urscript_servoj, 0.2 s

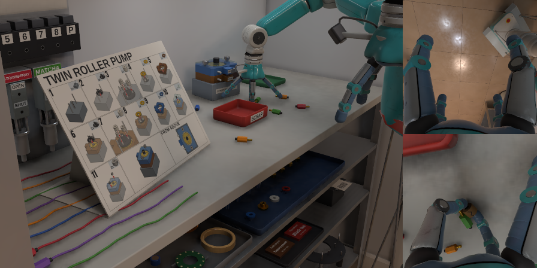R joints 89 103 -115 99 104 -59 109, 350 -582 14, -1 -1 -100, -23 -97 1, 16, tips 0 -14 123, 96 0 109, 0 15 124, -96 0 108. L joints 88 69 -50 105 -72 112 -30, 418 280 266, 0 0 -100, 0 -100 0, 126, tips 0 73 123, 73 0 123, 0 -73 123, -73 0 123. Torso joints 409. Base. Camera 808 845 484, -18 -91 -37, -98 19 1
servoj([1.5476, 1.8029, -2.0104, 1.7342, 1.8089, -1.0331, 1.9089]) # right
rq_move(224) # right
set_thumb([0.000, -0.014, 0.123]) # right
set_index([0.096, 0.000, 0.109]) # right
set_middle([0.000, 0.015, 0.124]) # right
set_ring([-0.096, 0.000, 0.108]) # right
servoj([1.5293, 1.2049, -0.8661, 1.8268, -1.2537, 1.9512, -0.5201]) # left
rq_move(0) # left
set_thumb([0.000, 0.073, 0.123]) # left
set_index([0.073, 0.000, 0.123]) # left
set_middle([0.000, -0.073, 0.123]) # left
set_ring([-0.073, 0.000, 0.123]) # left
set_torso([0.409])
set_base([0.000, 0.000, 0.0000])

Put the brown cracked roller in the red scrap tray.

rq_move(255) # right
set_thumb([0.000, -0.009, 0.123]) # right
set_index([0.097, 0.000, 0.109]) # right
set_middle([0.000, 0.009, 0.123]) # right
set_base([0.000, 0.000, 0.0001])
